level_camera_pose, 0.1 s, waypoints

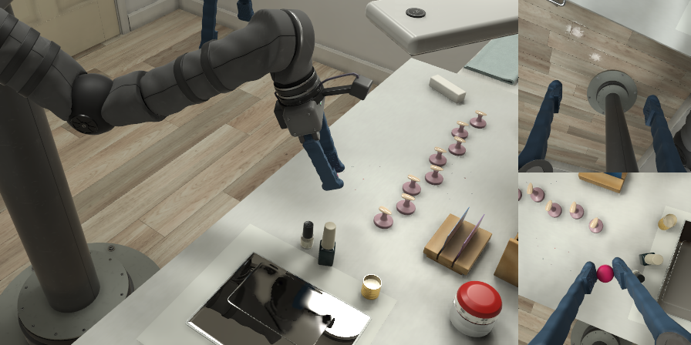R 119 592 666, 37 93 -6, -15 0 -99, 25. L -56 454 896, 0 100 0, -45 0 -89, 124. Camera 703, 0 66 75, 100 0 0
R530648416537593494485500401025 L486614474500600500455500411124

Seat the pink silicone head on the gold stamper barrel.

R538646395537593494485500401021
